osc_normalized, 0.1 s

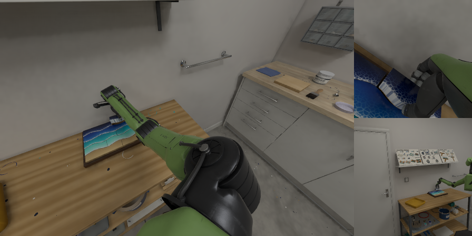R 698 -322 926, -12 5 -99, 89 -44 -13, 43, tips 15 18 124, 23 76 125, 6 75 125, -10 43 56. Base. Head -57 46. Camera 94 -68 1462, 38 -59 -72, -84 -54 0

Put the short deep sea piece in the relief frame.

[0.002, -0.001, -0.009, 0.000, 0.000, 0.000, 0.41, 0.000, 0.000, 0.000, 0.000, 0.000, 0.000, 0.000, 0.000, 0.000, 0.000, 0.000, 0.000, 0.000, 0.000, 0.000, 0.000, 0.000]
